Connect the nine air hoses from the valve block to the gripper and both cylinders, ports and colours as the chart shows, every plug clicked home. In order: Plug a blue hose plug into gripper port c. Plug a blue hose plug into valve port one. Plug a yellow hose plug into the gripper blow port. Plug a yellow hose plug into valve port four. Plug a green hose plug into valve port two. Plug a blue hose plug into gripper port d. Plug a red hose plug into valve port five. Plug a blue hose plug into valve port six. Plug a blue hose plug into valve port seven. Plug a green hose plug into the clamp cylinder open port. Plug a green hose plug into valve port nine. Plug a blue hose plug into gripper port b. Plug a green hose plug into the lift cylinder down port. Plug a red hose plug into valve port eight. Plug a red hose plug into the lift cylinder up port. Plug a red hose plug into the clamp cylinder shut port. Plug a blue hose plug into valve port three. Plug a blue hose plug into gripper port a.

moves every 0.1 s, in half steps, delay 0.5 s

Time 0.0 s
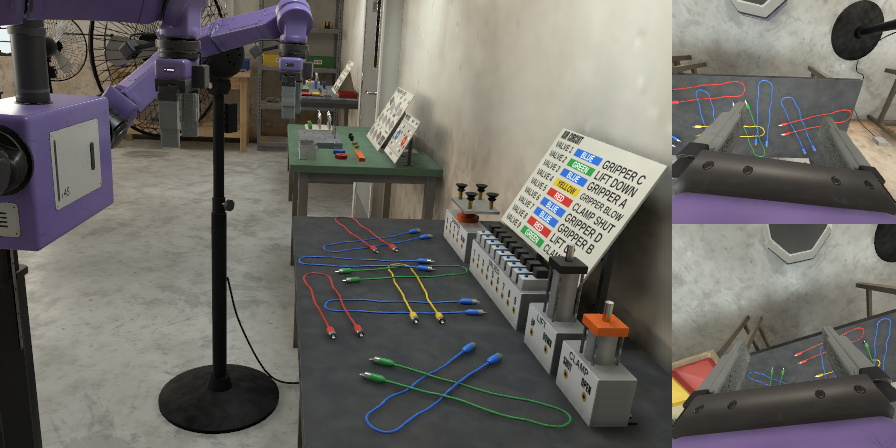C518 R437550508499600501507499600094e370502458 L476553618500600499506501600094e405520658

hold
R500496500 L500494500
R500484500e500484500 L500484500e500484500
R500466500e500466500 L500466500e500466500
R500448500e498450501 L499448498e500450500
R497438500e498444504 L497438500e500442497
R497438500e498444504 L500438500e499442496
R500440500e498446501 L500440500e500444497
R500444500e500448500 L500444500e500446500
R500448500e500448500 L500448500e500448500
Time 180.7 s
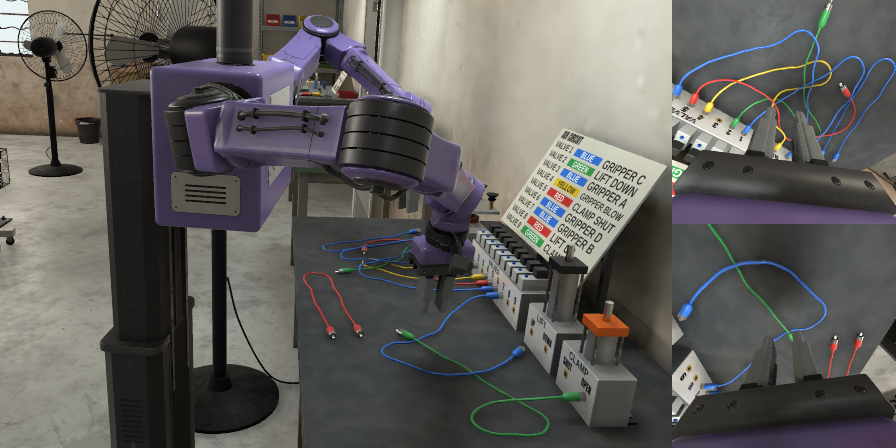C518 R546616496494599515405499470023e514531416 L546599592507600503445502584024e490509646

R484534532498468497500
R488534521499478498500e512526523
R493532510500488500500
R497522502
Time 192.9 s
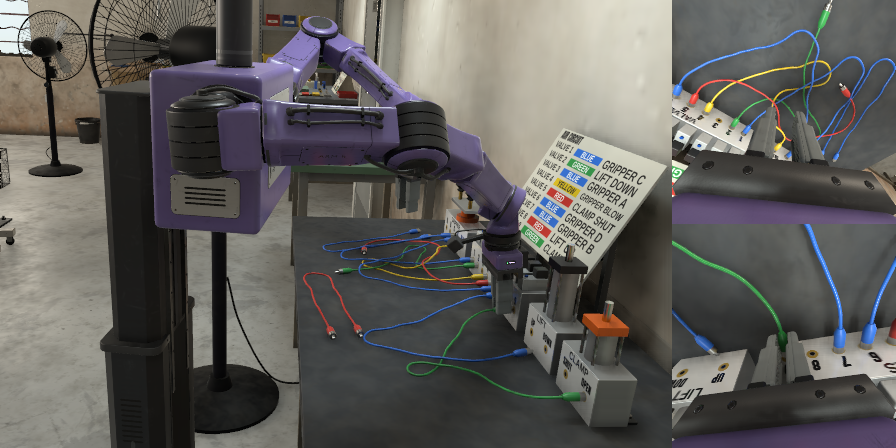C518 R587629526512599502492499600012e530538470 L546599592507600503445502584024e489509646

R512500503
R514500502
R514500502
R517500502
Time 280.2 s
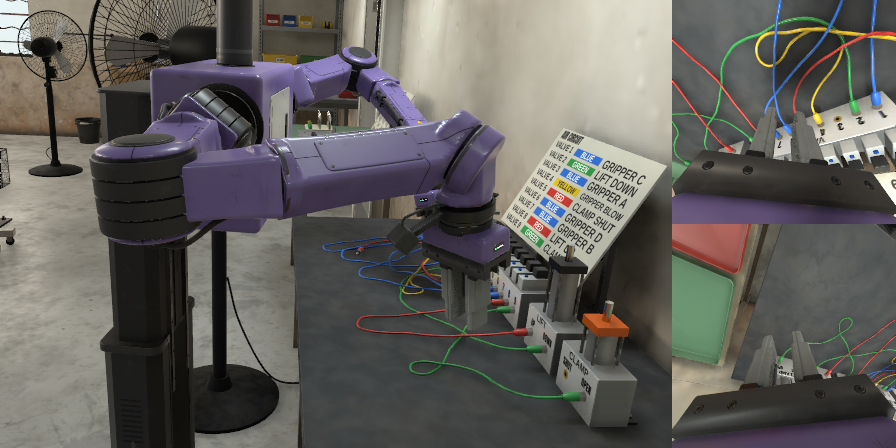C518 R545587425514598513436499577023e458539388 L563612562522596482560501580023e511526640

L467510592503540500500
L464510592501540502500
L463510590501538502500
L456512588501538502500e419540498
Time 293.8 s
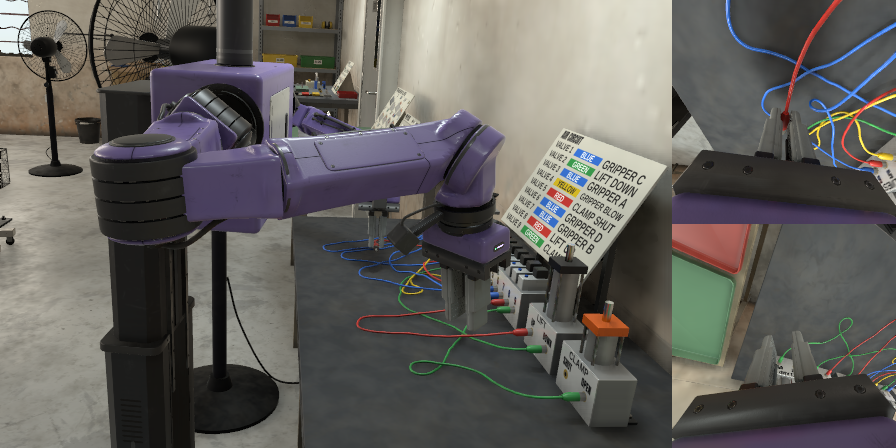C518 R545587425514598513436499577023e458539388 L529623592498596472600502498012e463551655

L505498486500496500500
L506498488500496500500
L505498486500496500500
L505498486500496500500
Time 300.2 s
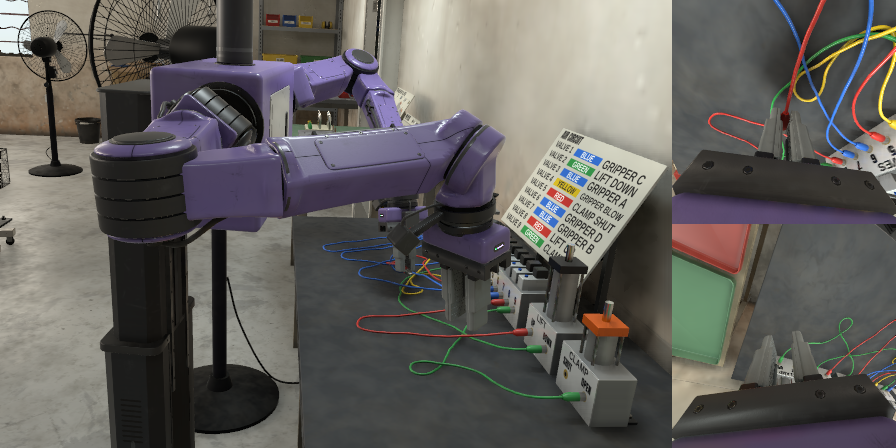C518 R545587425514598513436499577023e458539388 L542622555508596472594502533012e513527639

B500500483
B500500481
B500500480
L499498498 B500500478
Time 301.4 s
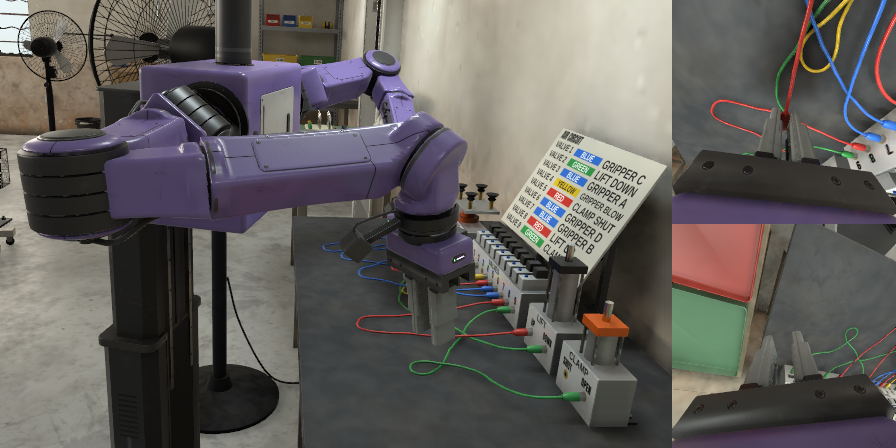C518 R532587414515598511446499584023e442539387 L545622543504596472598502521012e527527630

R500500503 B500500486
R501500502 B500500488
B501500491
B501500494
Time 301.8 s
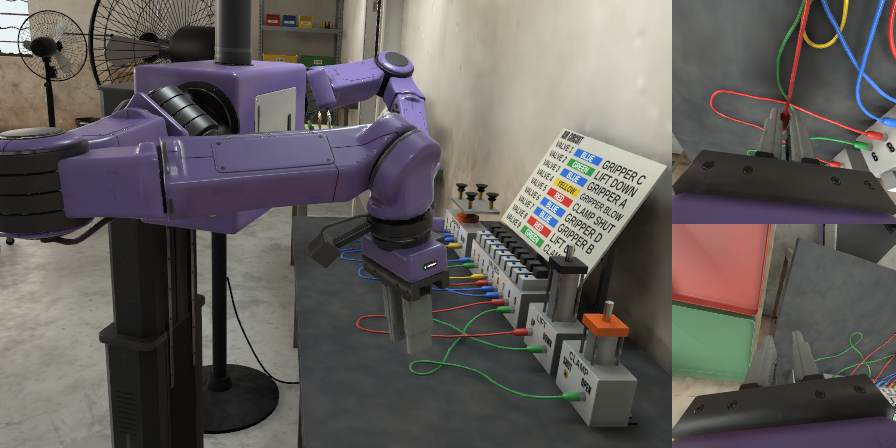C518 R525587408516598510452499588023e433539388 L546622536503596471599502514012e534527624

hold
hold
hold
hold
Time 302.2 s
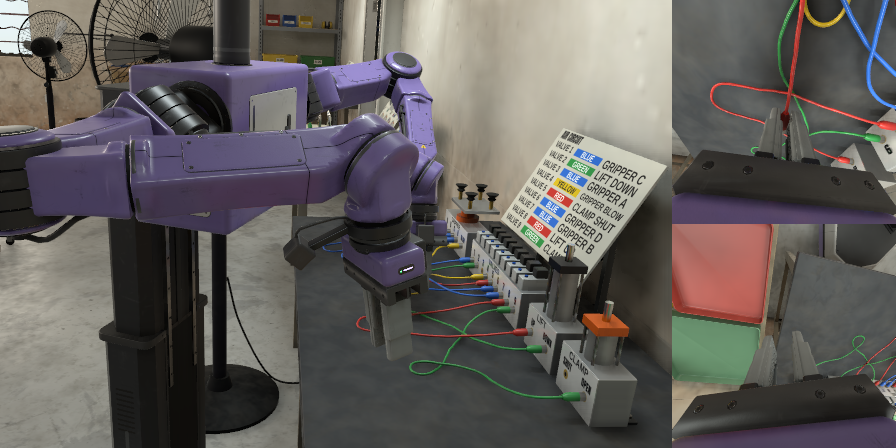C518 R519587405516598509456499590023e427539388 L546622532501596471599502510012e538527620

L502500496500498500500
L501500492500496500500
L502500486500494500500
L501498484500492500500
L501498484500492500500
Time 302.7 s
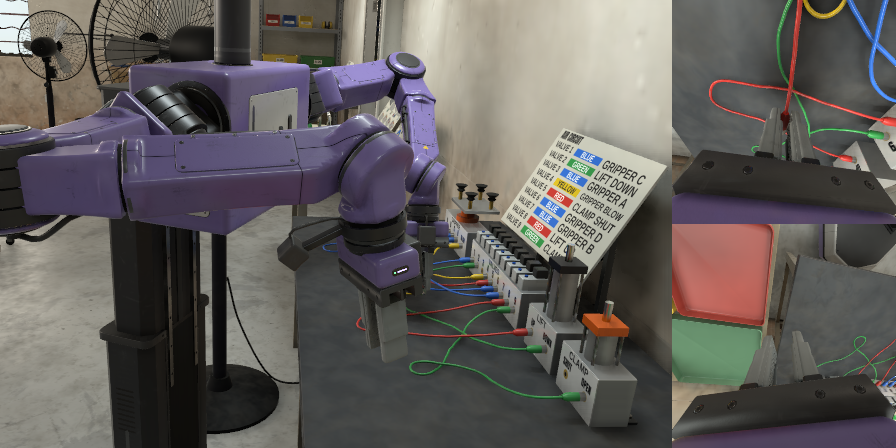C518 R518587404516598509457499590023e426539389 L546622531501596471600502509012e539527619

L502498486500494500500
L504500485500494500500
L504500485500494500500
L504500485500492500500
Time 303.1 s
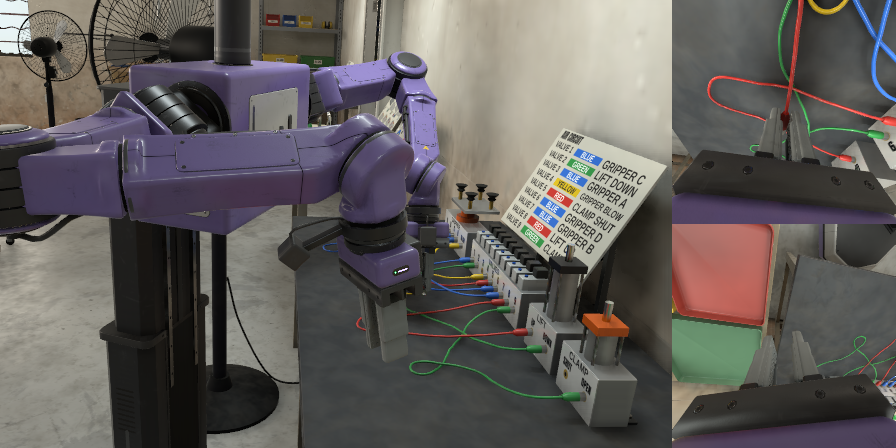C518 R519587404516598509457499590023e426539389 L547622529502596471599502511012e540527617

L502498486499492498500
L502498486499492498500
L502498486500494500500
L503500488500494500500
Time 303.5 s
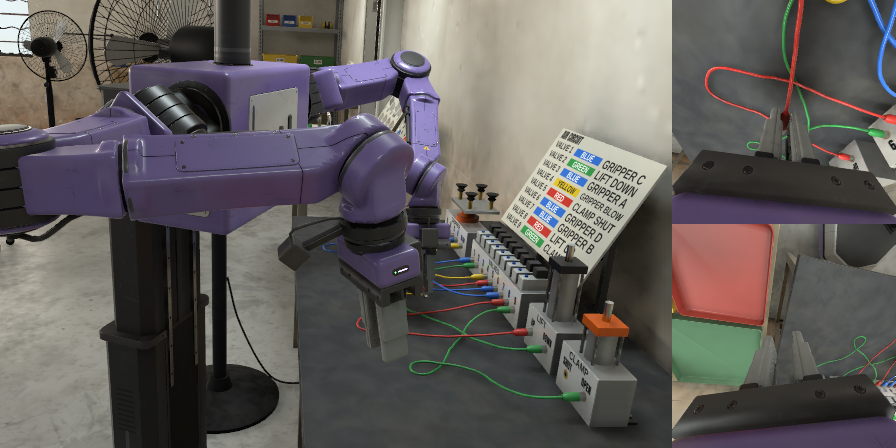C518 R519587404516598509457499590023e426539389 L547622527503596472599502516012e542526615

L503500488500494500500
L502500486500492500500
L502498486500492500500
L502498486500492500500
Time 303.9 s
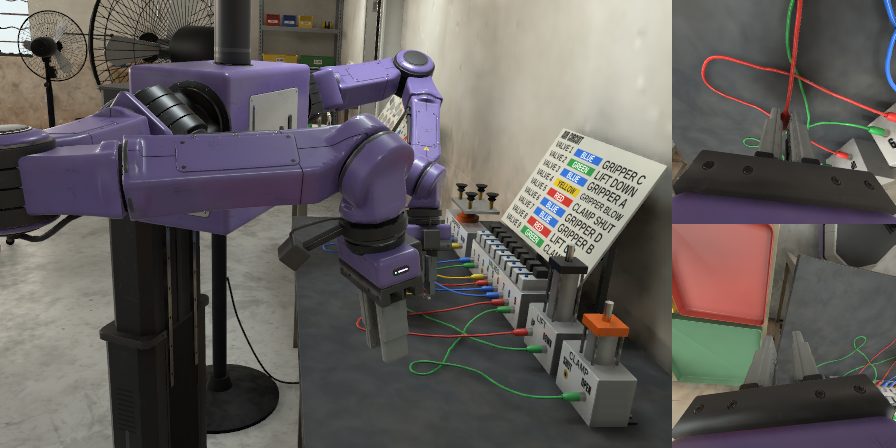C518 R519587404516598509457499590023e426539389 L548622524504596472598501520012e543525612

L503498488500494500500
L503500488500494500500
L502500486500494500500
L502500486500492500500
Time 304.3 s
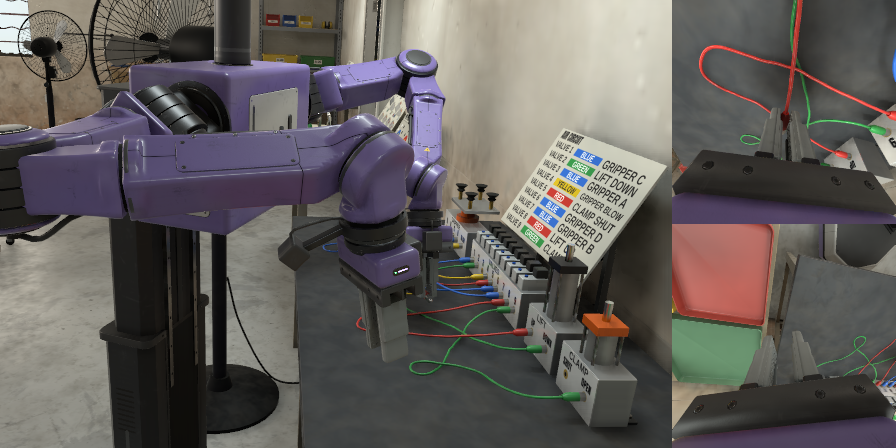C518 R519587404516598509457499590023e426539389 L548622522506596472597501524012e545525609

L502498486500492500500
L502498486498492501500
L504498485500494500500
L504500485500494500500
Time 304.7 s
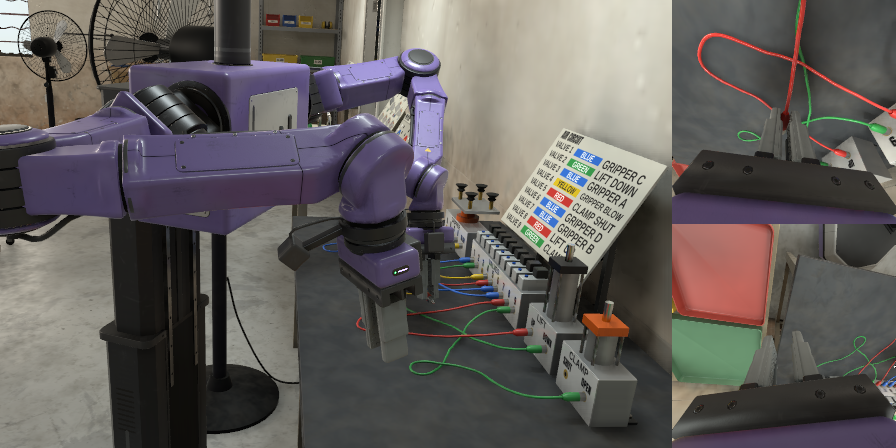C518 R519587404516598509457499590023e426539389 L549622519507596472596501528012e546524606

L504500485500494500500
L502500486500492500500
L502498486499492498500e504506489
L500498487499492498500
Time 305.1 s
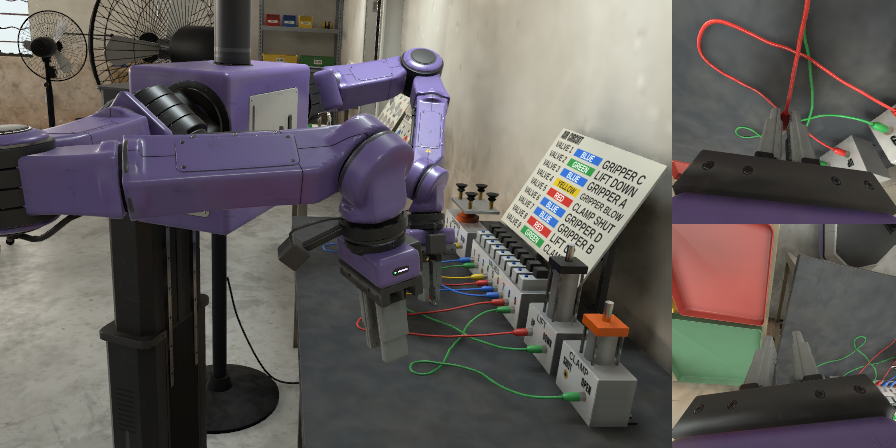C518 R519587404516598509457499590023e426539389 L549621517508596472595502532012e547524603

L502500486500494500500
L502498486500494500500
L502500486500494500500
L502498486500492500500
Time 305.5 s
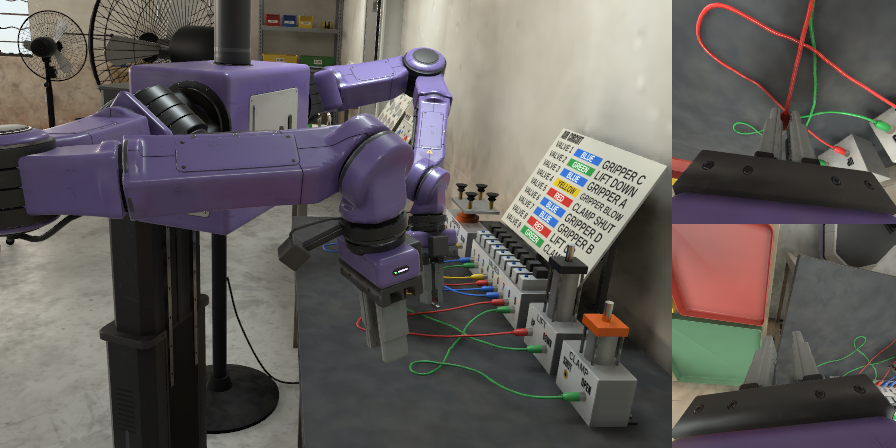C518 R519587404516598509457499590023e426539389 L550621515509596473593502536012e548523600

L502500486500492500500
L502498486498492501500
L502500486500494500500
L502498486500494500500
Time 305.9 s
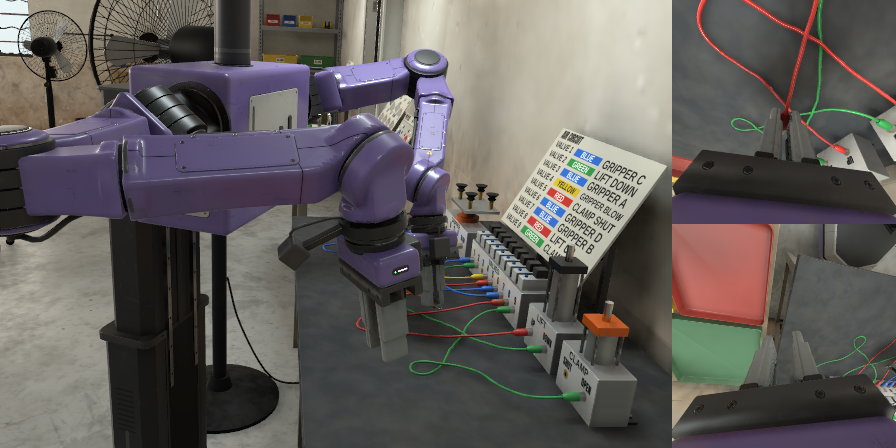C518 R519587404516598509457499590023e426539389 L550621512510596473592501540012e549524598

L505500486500494500500
L504500485500492500500
L502500486500492500500
L502500486499492498500
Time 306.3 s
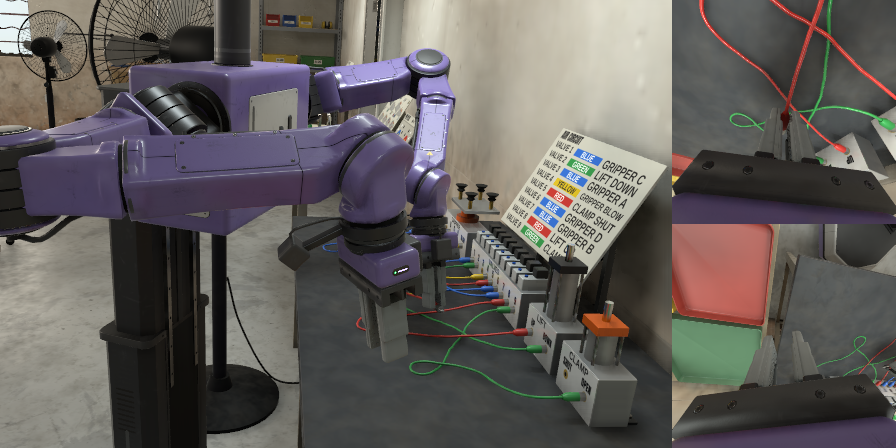C518 R519587404516598509457499590023e426539389 L550621509511596473590502544012e550524595

L503498488499494498500
L503500488500494500500
L503498488500492500500
L503500488500492500500
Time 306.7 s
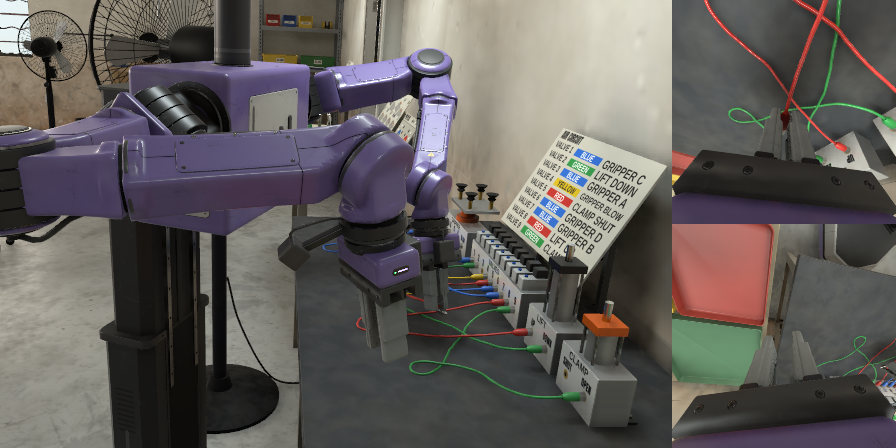C518 R519587404516598509457499590023e426539389 L551621507512596474588502548012e551523592

L505498486500492500500
L505500486500492500500
L505498486500492500500
L505500486500492500500
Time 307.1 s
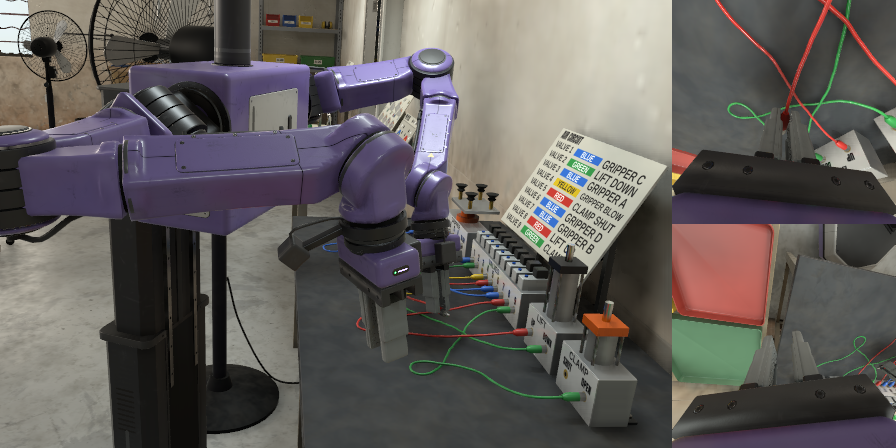C518 R519587404516598509457499590023e426539389 L551621505514596475586501551012e551523589

L505498486500492500500
L505498486500492500500
L505498486500492500500e503506490
L506500488500492500500
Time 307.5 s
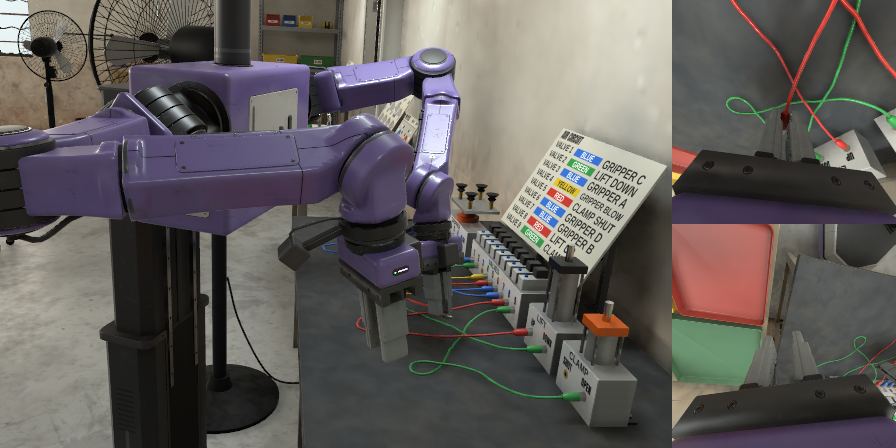C518 R519587404516598509457499590023e426539389 L552621503515596475583501555012e552523586

L506500488500492500500
L506500488499490498500
L506500488499490498500
L506500488500490500500
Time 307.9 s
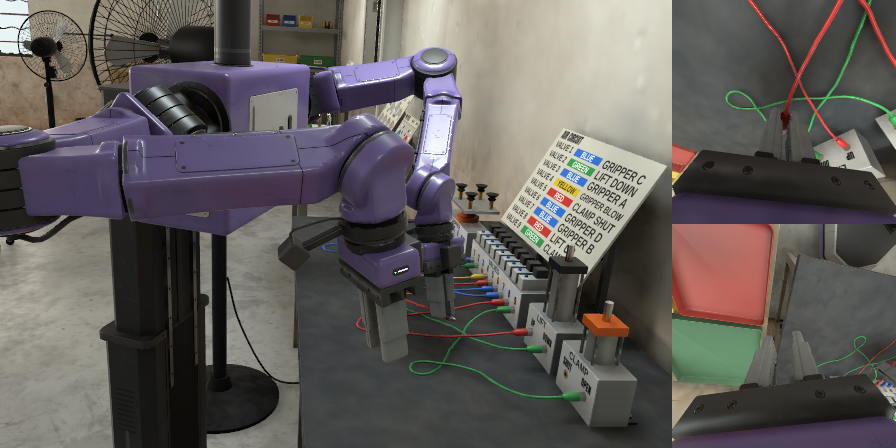C518 R519587404516598509457499590023e426539389 L553621500516596476580501559012e552523583

L506498488500492500500
L506498488500492500500
L506500488500492500500
L508500487500490500500
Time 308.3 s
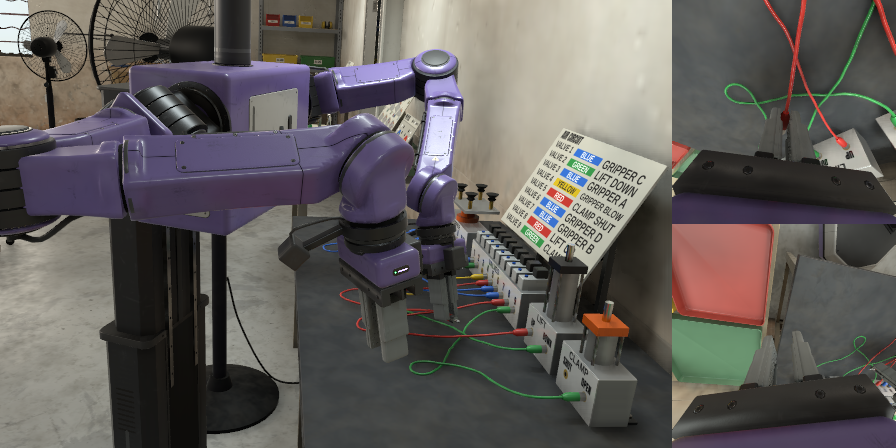C518 R519587404516598509457499590023e426539389 L554621498518596477577501564012e552523581

L508500487500490500500
L509500488500490500500
L507500490500492500500
L507500490498492501500
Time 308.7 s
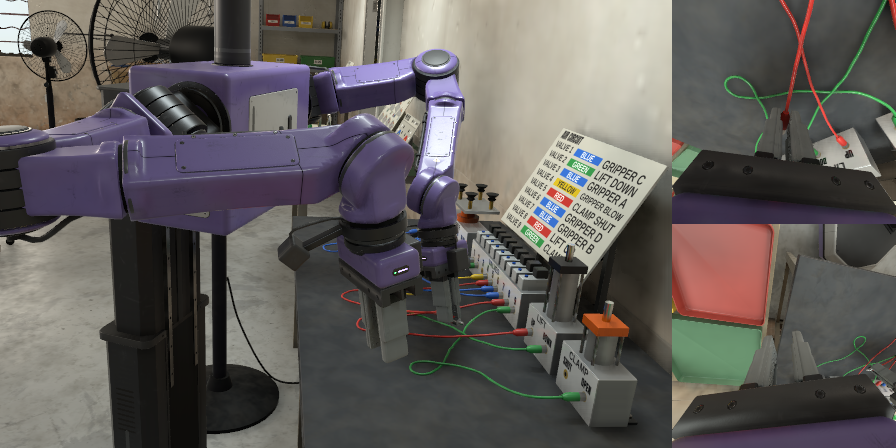C518 R519587404516598509457499590023e426539389 L555621496519596478574501568012e552523579

L506500488500492500500
L508500487500490500500
L506500488500490500500
L509498488500490500500
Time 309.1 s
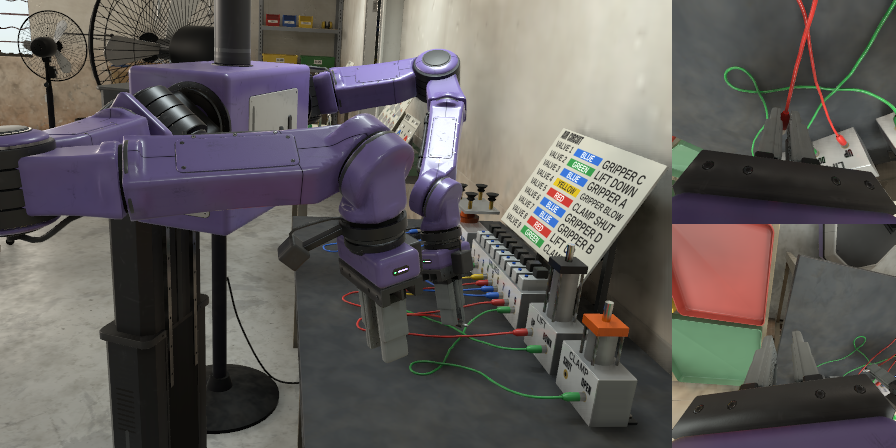C518 R519587404516598509457499590023e426539389 L557621493520596479570501572012e552523576

L506498488500492500500
L506498488500492500500
L506500488500490500500
L506500488500490500500
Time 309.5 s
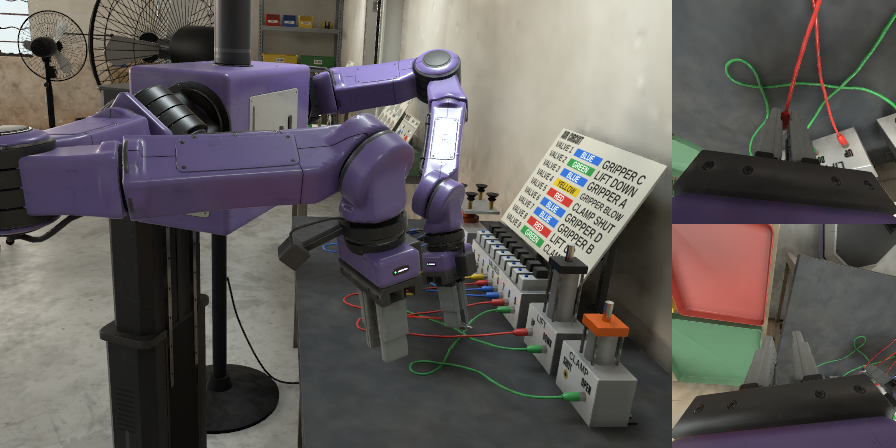C518 R519587404516598509457499590023e426539389 L558621491521596480566501575012e552523573

L506500488499490498500
L509500488499490498500e500506490
L509500488500492500500
L509500488500492500500
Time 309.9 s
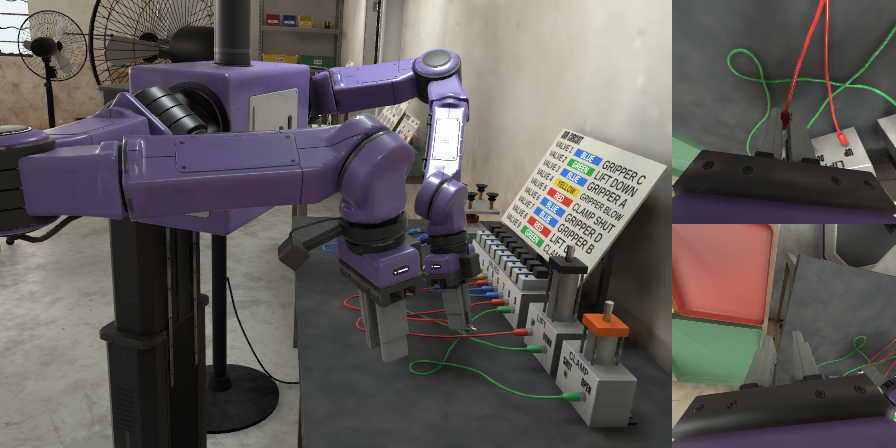C518 R519587404516598509457499590023e426539389 L559621489522596481562502579012e552523570

L508498487500492500500
L506498488500490500500
L506498488500490500500
L506500488500490500500
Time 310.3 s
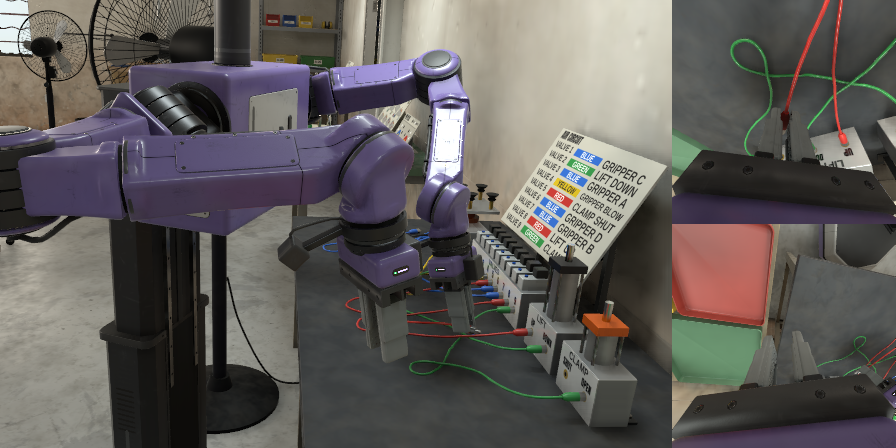C518 R518587404516598509457499590023e426539389 L560621487523596482557501582012e552523568

L509500488500490500500
L507500490500490500500
L509500488500492500500
L506500488500492500500
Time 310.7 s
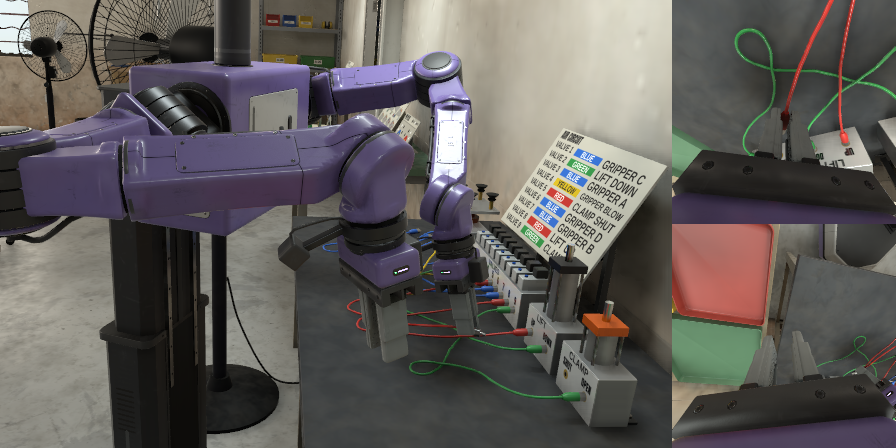C518 R519587404516598509457499590023e426539389 L562621485524596484552501585012e552524565

L506500488500492500500
L506500488500490500500
L507500490499490498500
L509500488499490498500
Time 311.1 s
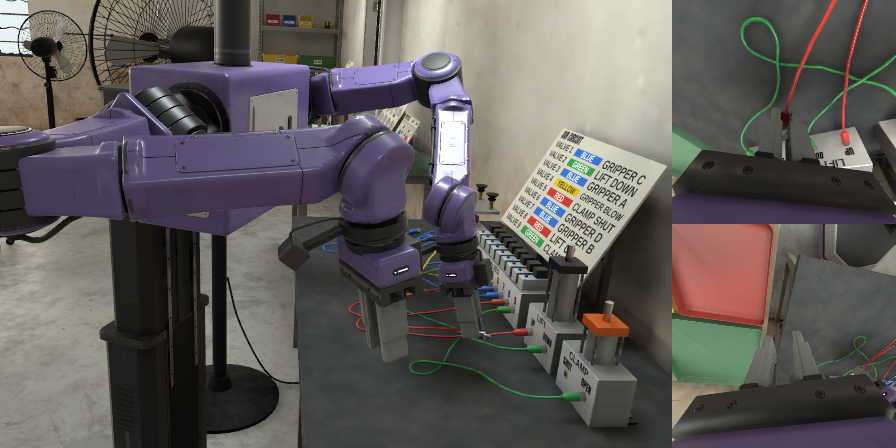C518 R519587404516598509457499590023e426539389 L563621483525596485547501588012e551524563

L507500490500492500500
L508500487500490500500
L508500487500490500500e500510490
L508500487500490500500
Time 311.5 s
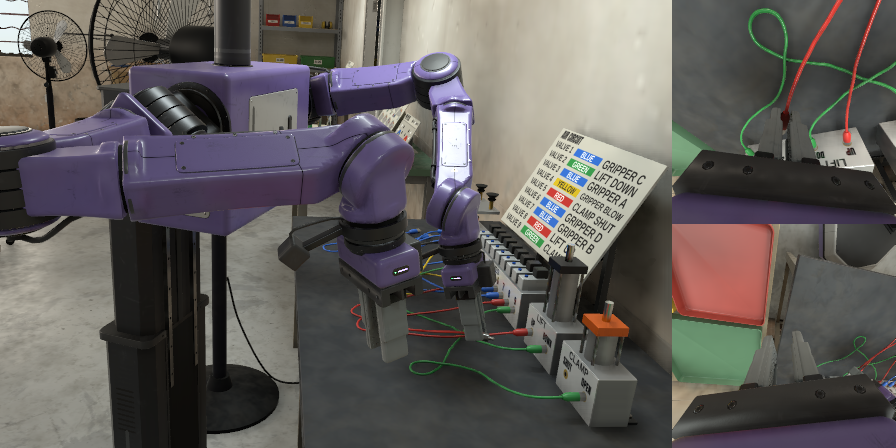C518 R519587404516598509457499590023e426539389 L564621481525596487542501591012e551524560

L507500490500492500500
L508500491500492500500
L508500491500492500500
L510500490500490500500
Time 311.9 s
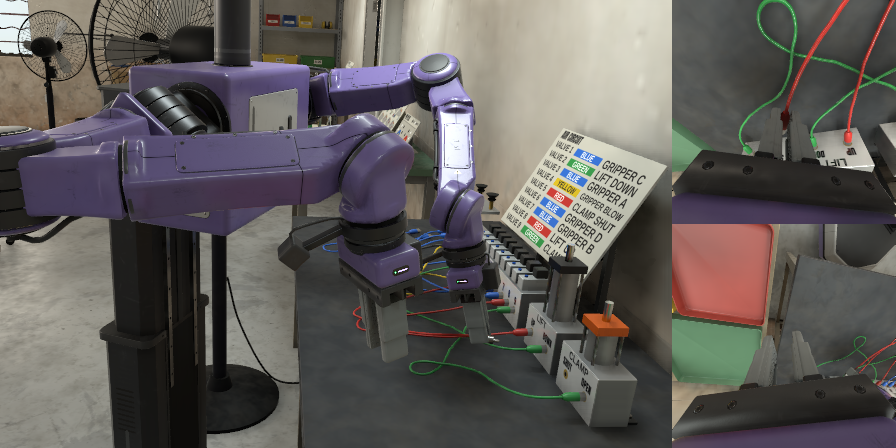C518 R519587404516598509457499590023e426539389 L566621479526596488537501593012e550525557

L510502490500490500500
L510502490499490498500
L511502492499492498500
L511500492500492500500
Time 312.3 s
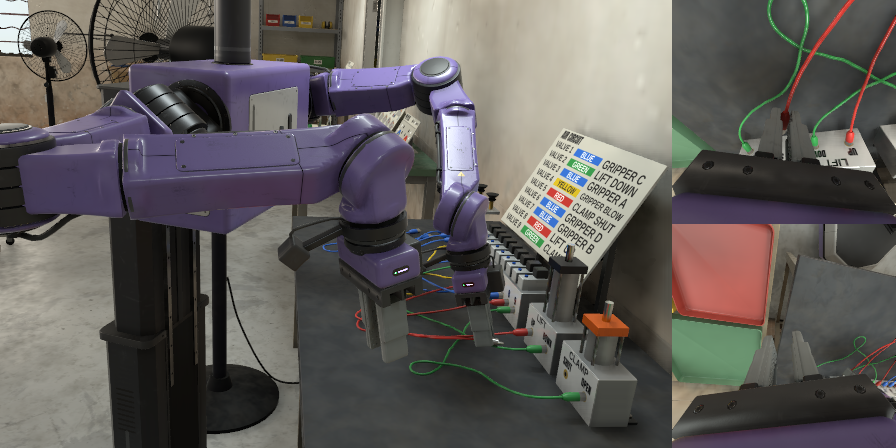C518 R519587404516598509457499590023e426539389 L567621477527596490532501595012e550526555

L511500492500492500500
L511502492500490500500
L512504493500490500500
L511504494500492500500
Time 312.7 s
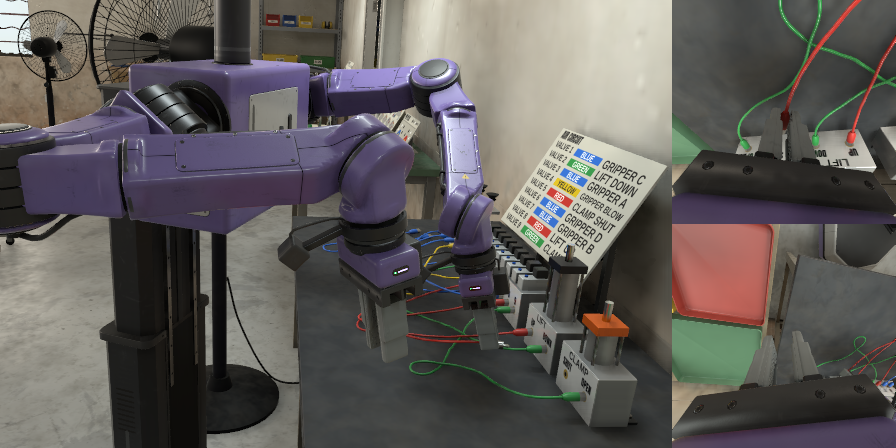C518 R519587404516598509457499590023e426539389 L568621475527596491527501596012e549527553

L512504493500492500500
L511504494500492500500
L512502493500492500500
L512502493500492500500
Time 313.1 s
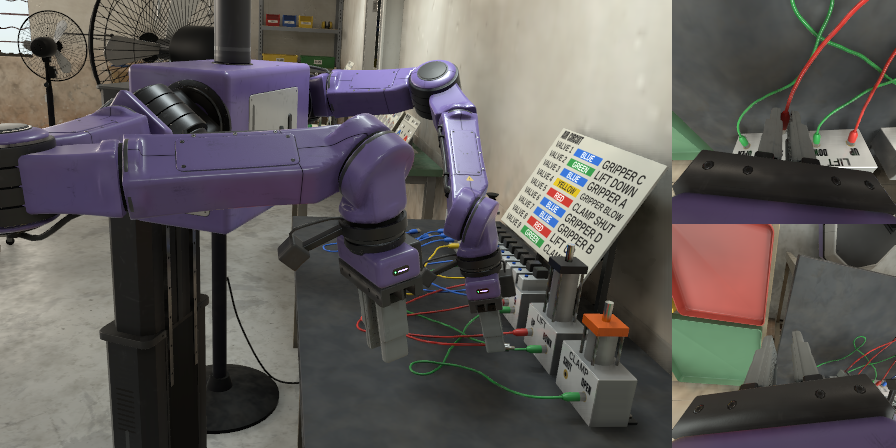C518 R519587404516598509457499590023e426539389 L570621473528596492522501597012e549528551

L512502493499492498500
L512504493499492498500
L512504493500492500500
L512504496498492501500
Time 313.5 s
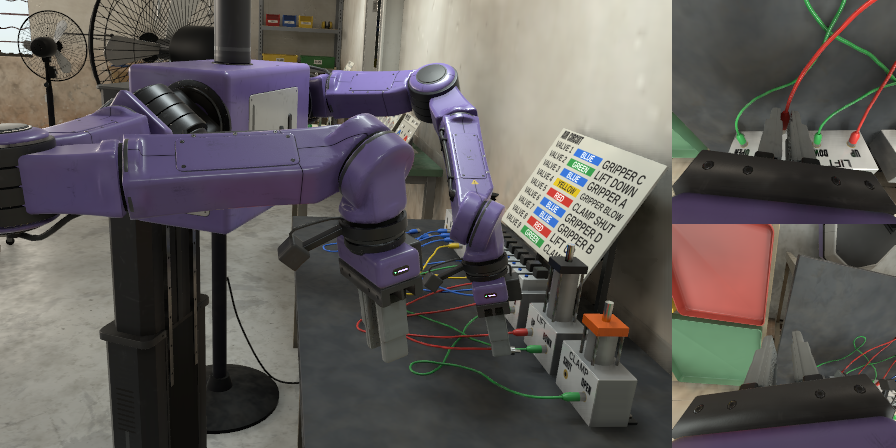C518 R519587404516598509457499590023e426539389 L573622472528596494517501599012e548529548

L512504496498492501500
L511502494500492500500
L512502493500492500500
L512502493500492500500
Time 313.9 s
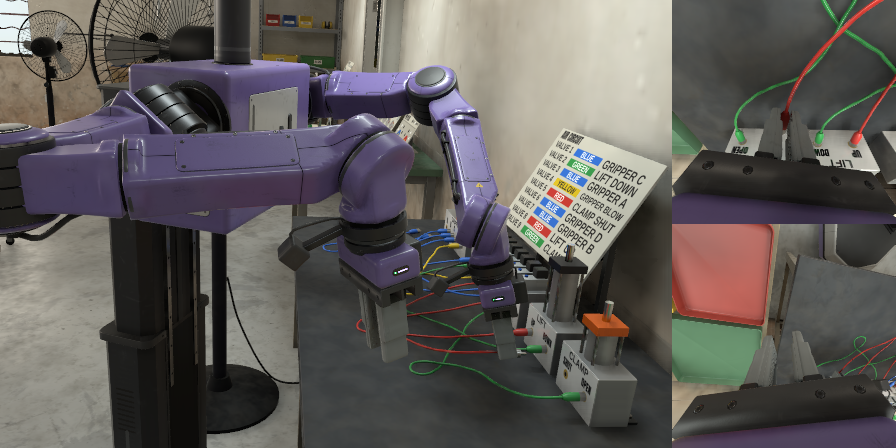C518 R519587404516598509457499590023e426539389 L575623471529596495512501599012e547530547

L514504495500492500500
L514506495500494500500e498518494
L512506496500494500500
L512504496499494498500
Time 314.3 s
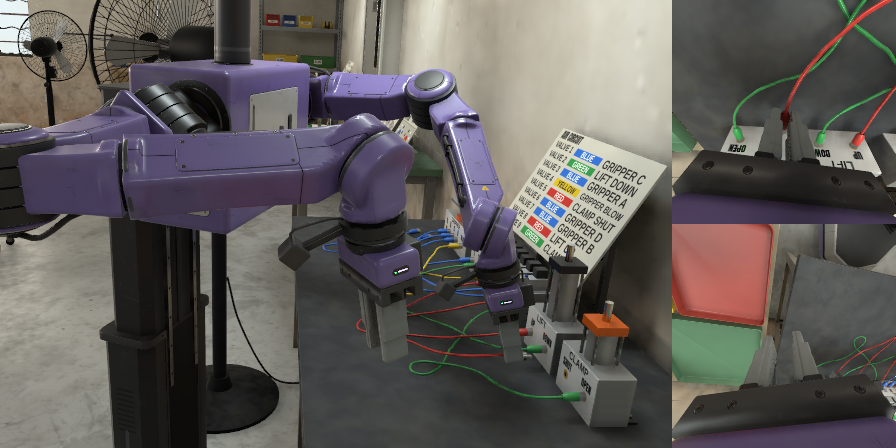C518 R519587404516598509457499590023e426539389 L577624470529596497507502600012e547532545

L512504496499494498500
L514506495500494500500
L514506495500494500500
L515506496500492500500
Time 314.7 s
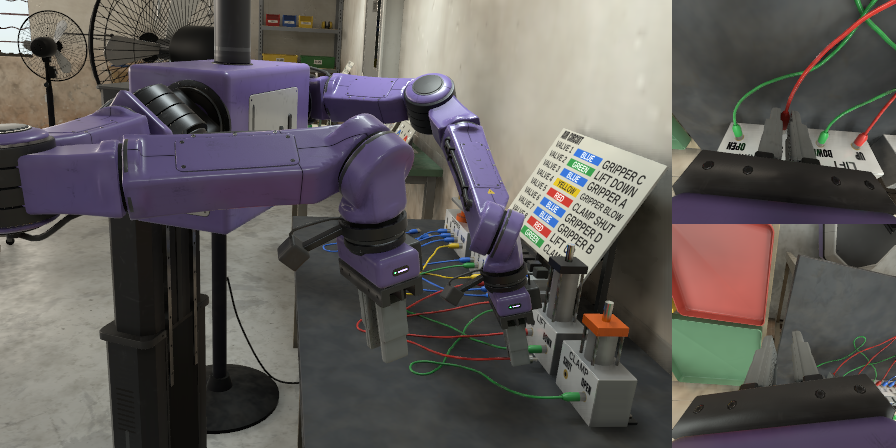C518 R518587404516598509457499590023e426539389 L579624469528596498503501600012e546533543

L513504498
L512506499500494500500
L512506499
L510506497500496500500
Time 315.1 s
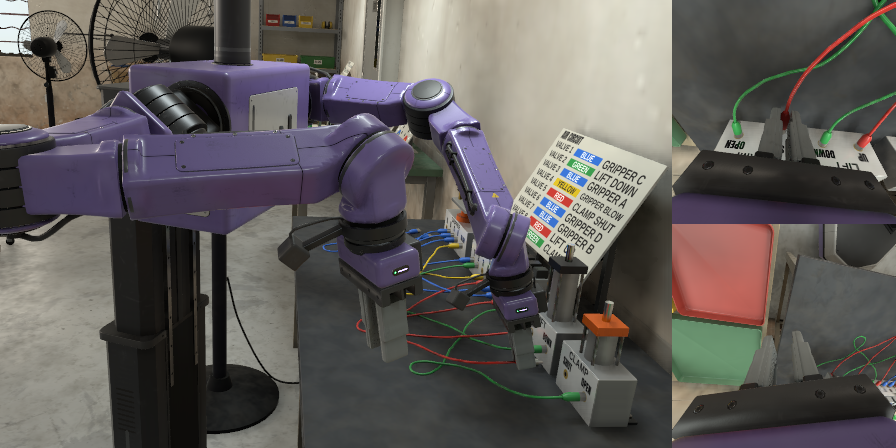C518 R519587404516598509457499590023e426539389 L581625468529596498499502600012e545536542

L512506496500496500500
L512506496500494500500
L513506498
L512506499499496498500
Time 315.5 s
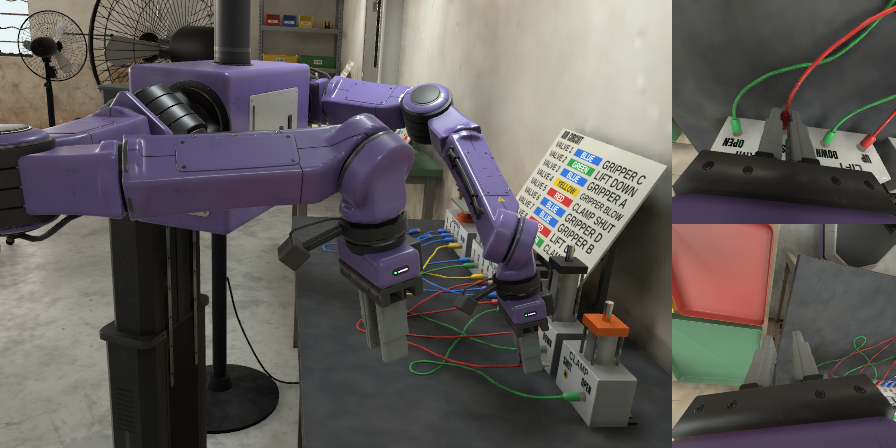C518 R519587404516598509457499590023e426539389 L584626468529596500495502600012e545538540

L511508502
L510508500
L508506501500500500500
hold
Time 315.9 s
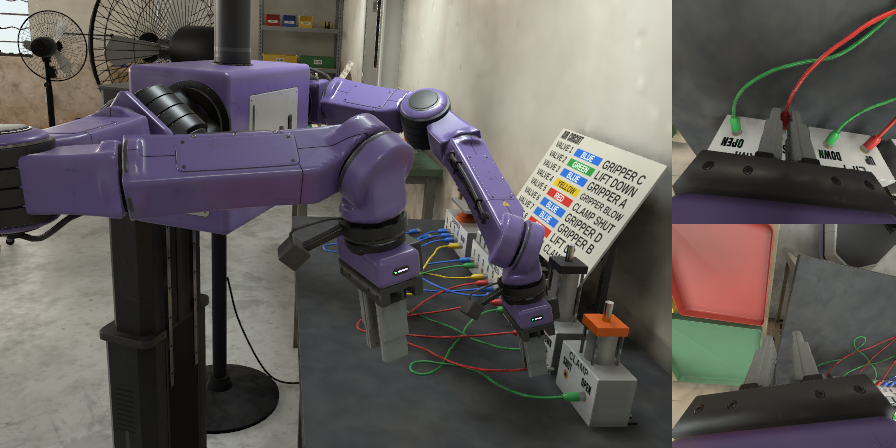C518 R519587404516598509457499590023e426539389 L586628467529596501492501600012e543540538

hold
hold
hold
hold
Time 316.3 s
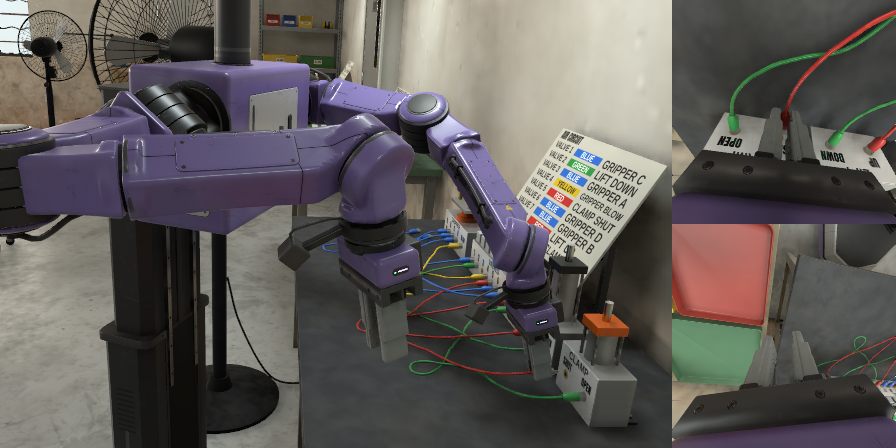C518 R519587404516598509457499590023e426539389 L588629467529596501491502600012e543542538

L501500502
L504502499
L507502500
L507502500
L508500501
L508500501
L508500501
L507500502
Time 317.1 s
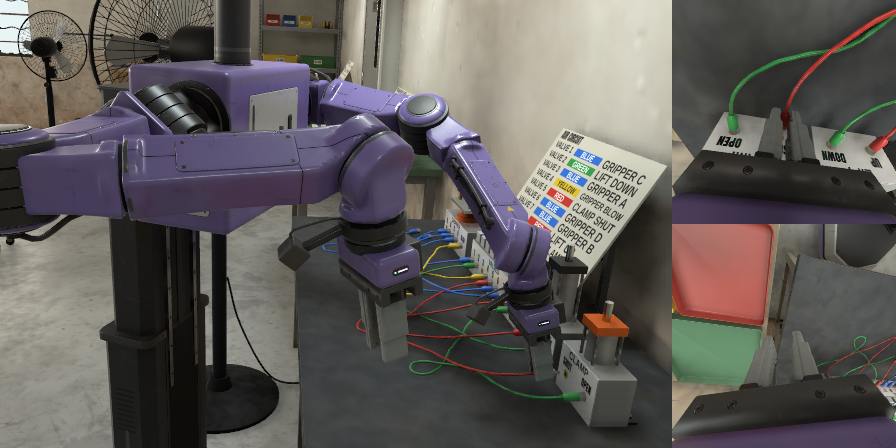C518 R519587404516598509457499590023e426539389 L589629467529596501491502600012e543542537

L506500501
L504500502
L506500501
hold
